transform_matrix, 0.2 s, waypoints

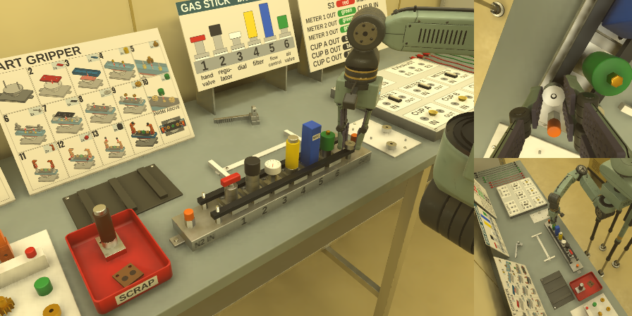R 564 -170 76, 0 0 -100, 89 45 0, 22. Base. Camera 96 460 526, 69 -47 -55, -58 -81 -4
matrix: -0.450 0.893 0.002 0.564 0.893 0.450 -0.005 -0.170 -0.005 0.000 -1.000 0.076; gripper: 0.022
base: 0.000 0.000 0.000

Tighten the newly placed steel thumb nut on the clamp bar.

matrix: -0.004 1.000 0.000 0.564 1.000 0.004 -0.005 -0.167 -0.005 0.000 -1.000 0.076; gripper: 0.013
